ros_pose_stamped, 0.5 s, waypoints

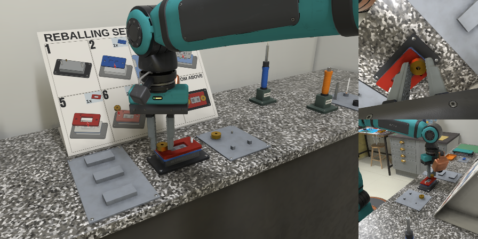R 585 269 957, 0 1 -100, 29 96 0, 24. Camera 81 338 1228, 90 -19 -40, -22 -97 -3
pose: {position: {x: 0.5847, y: 0.2685, z: 0.9565}, orientation: {x: -0.146, y: -0.989, z: -0.002, w: 0.002}}
gripper: {position: 0.0236}

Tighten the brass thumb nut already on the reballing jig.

pose: {position: {x: 0.5859, y: 0.2682, z: 0.9571}, orientation: {x: -0.666, y: -0.746, z: 0.001, w: 0.000}}
gripper: {position: 0.0000}
